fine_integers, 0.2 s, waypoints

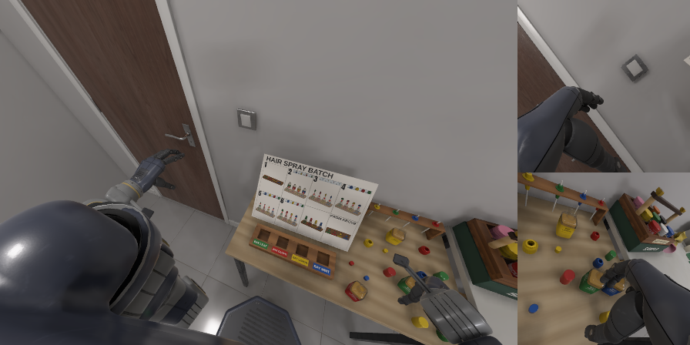R 352 -358 114, 0 0 -100, 73 -69 0, 70, tips 15 5 125, 24 89 126, 6 90 125, -10 40 66, -22 39 60. L 365 452 292, 71 1 -71, -71 -1 -71, 96, tips 15 12 123, 21 -106 124, 4 -106 125, -13 -107 122, -28 -104 102. Base. Camera 104 30 732, 62 26 -74, 39 -92 0
35213,-35773,11393,28843,12402,-17,6981,1496,460,12463,2358,8928,12567,607,8954,12530,-1002,4042,6630,-2154,3909,5974,36500,45154,29222,-17662,17475,-7244,9600,1505,1200,12308,2110,-10567,12423,400,-10621,12530,-1255,-10689,12155,-2815,-10437,10222,0,0,0

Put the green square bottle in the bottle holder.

35294,-35921,11738,28776,12449,-161,6986,1508,437,12462,2355,8947,12566,679,8979,12531,-1005,4044,6634,-2111,3920,6001,36495,45178,29284,-17662,17476,-7247,9600,1505,1200,12308,2110,-10566,12424,400,-10620,12530,-1255,-10690,12154,-2815,-10437,10222,-7,-11,-1
